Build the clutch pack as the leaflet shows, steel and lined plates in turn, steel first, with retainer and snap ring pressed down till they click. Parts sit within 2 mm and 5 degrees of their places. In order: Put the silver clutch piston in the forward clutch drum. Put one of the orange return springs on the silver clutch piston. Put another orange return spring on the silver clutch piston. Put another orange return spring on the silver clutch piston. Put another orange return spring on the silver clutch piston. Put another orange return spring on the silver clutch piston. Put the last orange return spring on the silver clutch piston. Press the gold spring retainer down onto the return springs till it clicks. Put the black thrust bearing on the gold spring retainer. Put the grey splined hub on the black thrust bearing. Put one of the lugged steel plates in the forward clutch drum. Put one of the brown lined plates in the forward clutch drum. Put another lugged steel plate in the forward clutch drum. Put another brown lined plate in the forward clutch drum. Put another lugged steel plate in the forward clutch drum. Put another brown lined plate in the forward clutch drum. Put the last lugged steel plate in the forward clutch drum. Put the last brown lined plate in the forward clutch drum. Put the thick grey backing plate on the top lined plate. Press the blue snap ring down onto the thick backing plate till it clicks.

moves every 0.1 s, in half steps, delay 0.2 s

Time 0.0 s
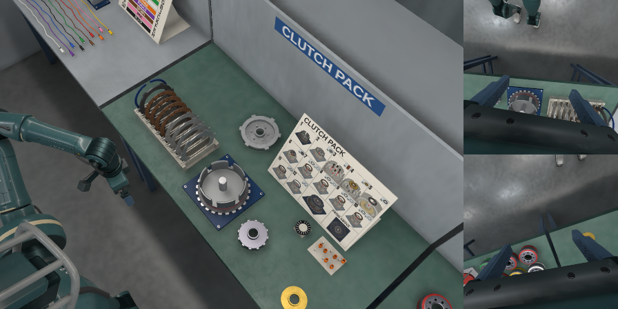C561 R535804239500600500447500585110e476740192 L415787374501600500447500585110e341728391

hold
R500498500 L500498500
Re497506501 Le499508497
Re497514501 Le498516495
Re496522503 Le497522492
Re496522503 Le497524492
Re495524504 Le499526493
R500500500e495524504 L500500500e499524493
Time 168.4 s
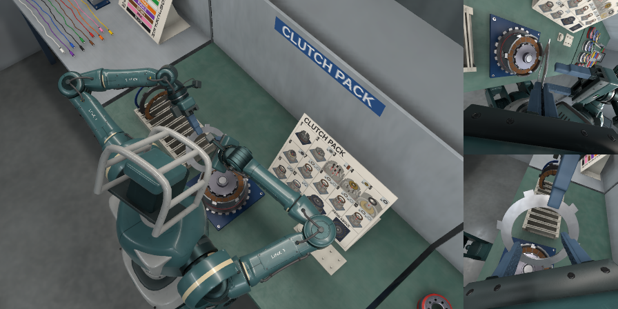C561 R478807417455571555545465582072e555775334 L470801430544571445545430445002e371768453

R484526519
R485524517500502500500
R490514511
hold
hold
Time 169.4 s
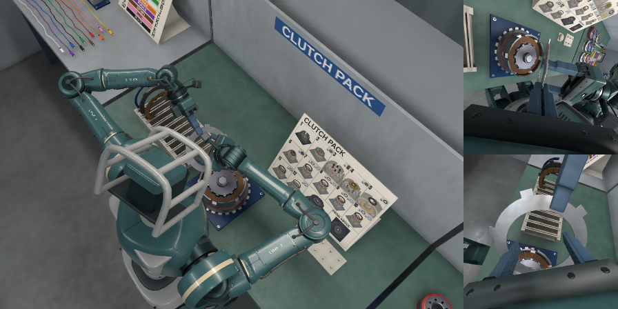C561 R474813421456571555546465582087e553777339 L470801430544571445545430445002e371768453

hold
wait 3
L500498500500500500522
hold
hold
hold
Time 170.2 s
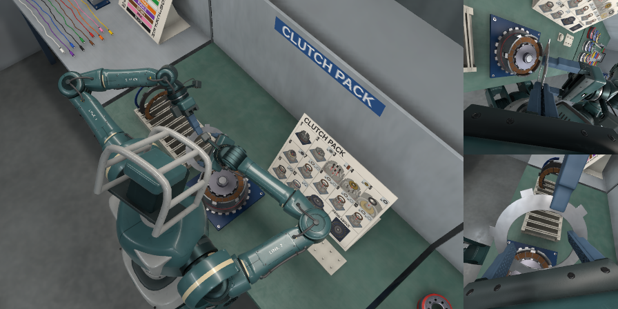C561 R475813421456571555546465582095e553777339 L470801430544571445545430445012e371768453

hold
hold
L494490508
L478468525
R501504498496502498500 L460468551505500503500
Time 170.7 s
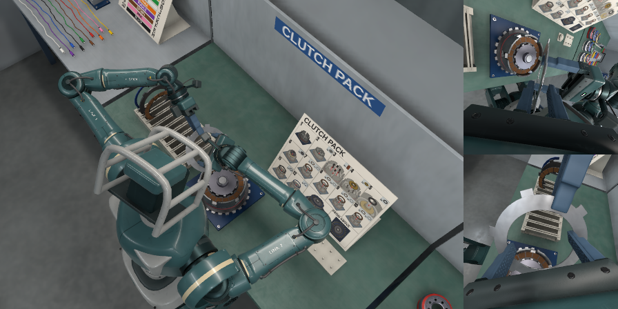C561 R475813421456571555546465582095e553777339 L469800430544571445545430445024e370768453

R506514492491508495500 L445490575514500512500
R513524489481512493500 L438518590524500519500
R516530486476516490500 L436532598528500524500
R518532482474518489500 L435536599528500524500
R519534481472518488500 L433538598530500525500
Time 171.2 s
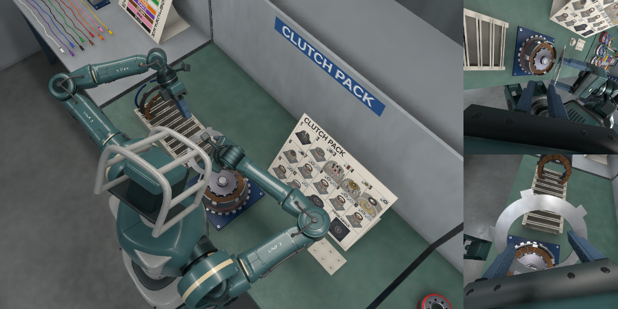C561 R477817419464579549551472582095e551774341 L455799450536583456552443436024e366761446

R519534481472518488500 L433538598530500525500
R518534482472518488500 L433536598530502525500
R517534480472520488500 L432536600530502525500
R517534480473520486500 L432536600530500525500
R517532480473518486500 L436542598530500525500
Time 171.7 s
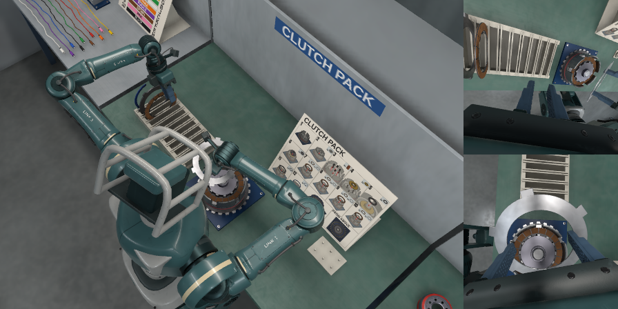C561 R482827414480593532562486577095e547769346 L438809475517596479560473425024e367757445

R517532480472518488500 L439550592529500522500
R516536481472518488500 L452560572523500516500
R516542481472518488500 L472566542513500509500
R511546483474516489500e476504528 L491554518
R508550488480512492500 L498528504
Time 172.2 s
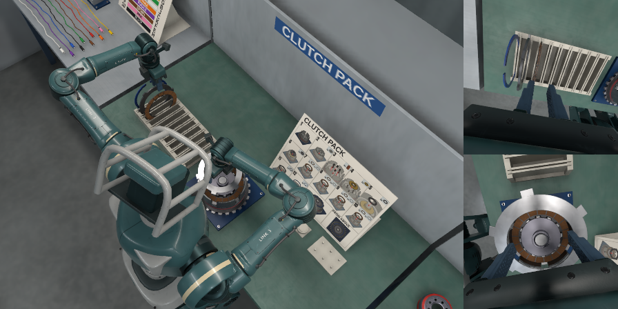C561 R486836409495599510574497568095e542768352 L424822495501600499563499422024e368756446

R504540493489508494500 L500506500502500501500
R501520498496504498500
R500504500
hold
hold
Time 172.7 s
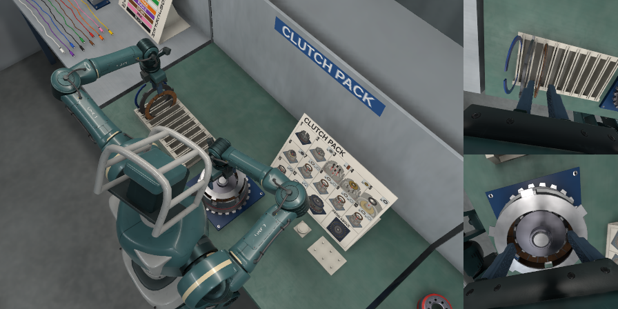C561 R487845408500600500578500563095e539771356 L424825496500600500563500422024e369757447

hold
R499510502498500499500 L498520499
R499524502 L496540498
R499528502498500499500 L498550499
R499520502 L500544500
R500510500 L500526500
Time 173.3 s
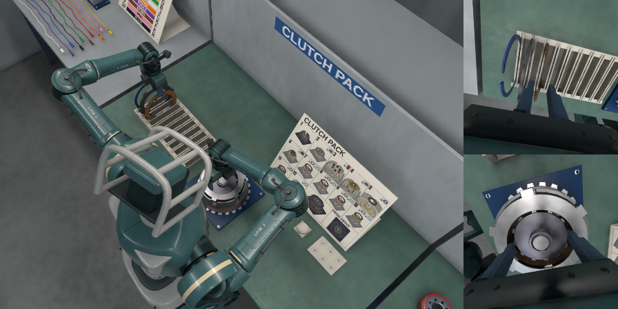C561 R487849408500600499578501563095e538773358 L424832495500600500563500422024e369758448

hold
hold
hold
R500500500500500500490 L500500500500500500476
R500500500500500500490
R500498500500500500490
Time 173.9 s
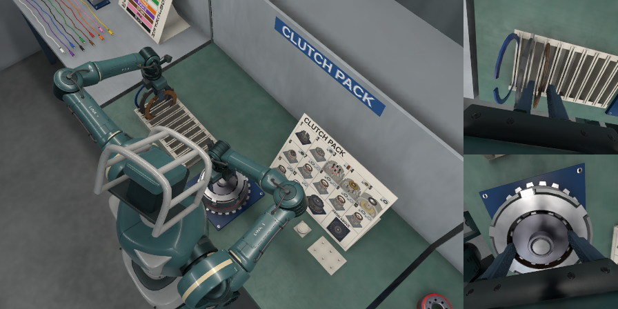C561 R487850408500600499578500563093e538774358 L424835495500600500563500422024e369759449

R500498500500500500487
hold
hold
hold
hold
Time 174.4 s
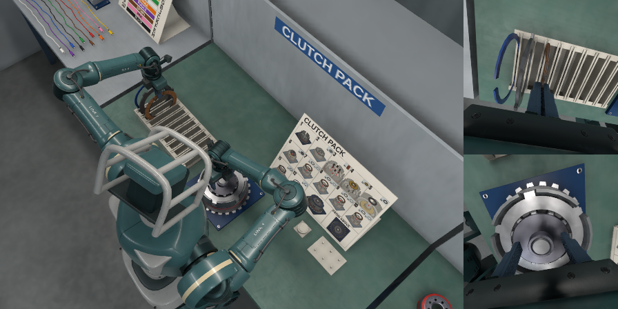C561 R487850408500600499578500563072e538774358 L424835495500600500563500422003e369759449

R500470500 L500470500
R498440504504500502500 L500438500
R494424508515500510500 L500408500
R487428511524500519500 L504400493
R485434515528500524500 L522408471494500495500
R483442516530500525500 L541428442484500487500
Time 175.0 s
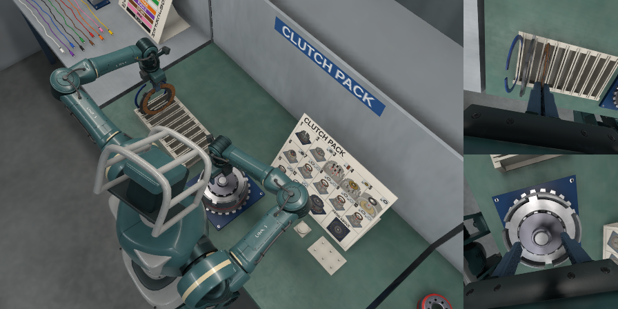C561 R486836409493599509578500563072e542768353 L424819495500600500563500422003e368755445

R483446516530500525500 L555456420477500484500
R483448516530500525500 L564476407474500480500
R485448517530500525500 L569486401473500479500
R485446517530500525500 L570488399473500479500
R485444517530500525500 L568488400473500479500
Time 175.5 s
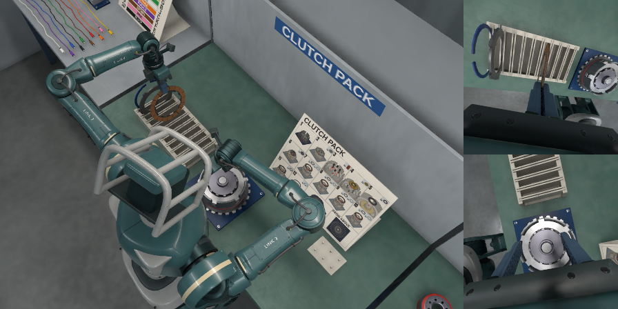C561 R481821414472590535578500563072e550770342 L438808475515597481561476425003e367755444

R485446515528500524500 L568486400473500477500
R487452511524500519500e516512474 L569486401473500477500
R490464511519500516500e509508482 L570484399472500476500
R495480506511498510500 L569484401471500478500
L567484404473500479500
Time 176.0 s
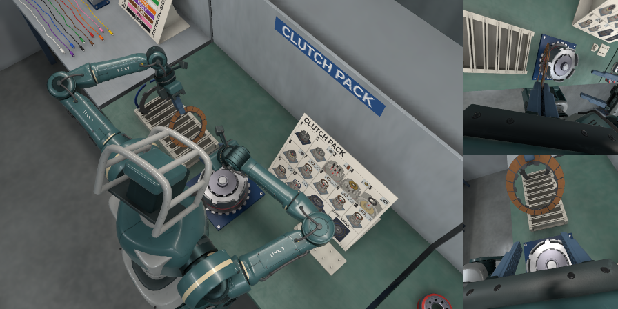C561 R478808417457572554578500563072e554773335 L456804449533585459553448433003e367761447

R500498500502500501500 L558486418476500481500
L545490435481500485500
L526494464488500492500
hold
L504498497
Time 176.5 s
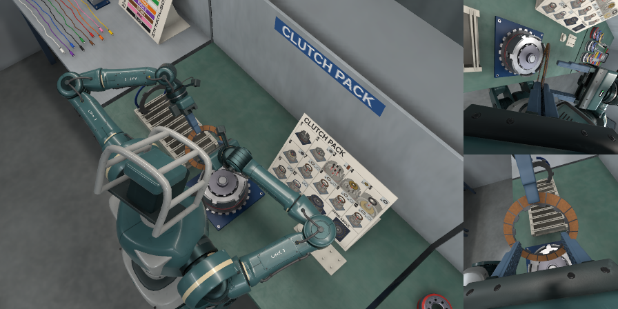C561 R478807417455570555578500563072e555774334 L469801430543572445545430444003e371769454

hold
hold
R494510508 L500500500498500499500
R487520516
R485524519502500501500
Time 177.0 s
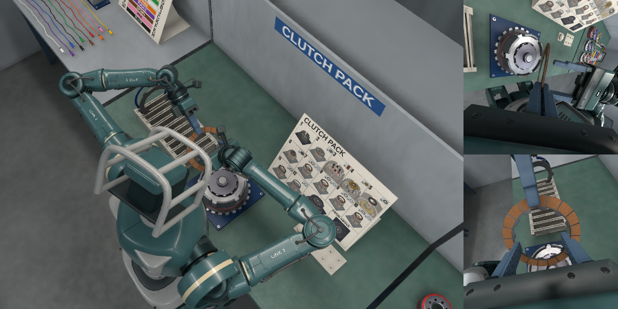C561 R477808418455570555578500563072e555774335 L470801430544571445544430445003e371769454

R486522518
R492514512
hold
hold
hold
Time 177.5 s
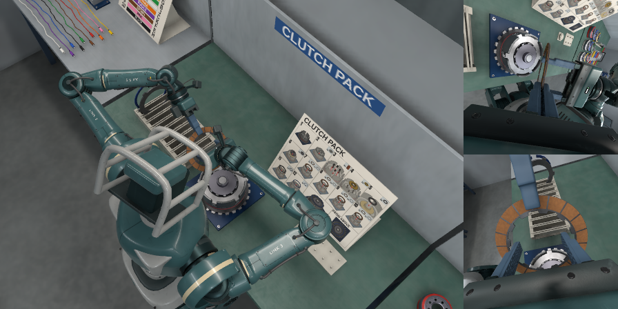C561 R474813422455570556578500563072e553776339 L470801430544571445544429445003e371769454

R501500498500500500517
hold
R500500500
hold
hold
hold
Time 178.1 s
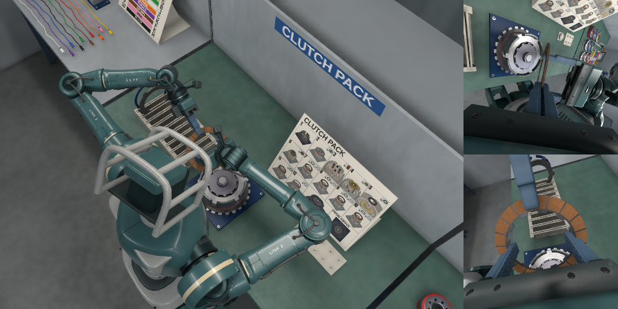C561 R475812421455570556578500563086e553777338 L469801430544571445544429445003e371769454

hold
hold
L500500500500498500521
hold
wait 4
L493488510
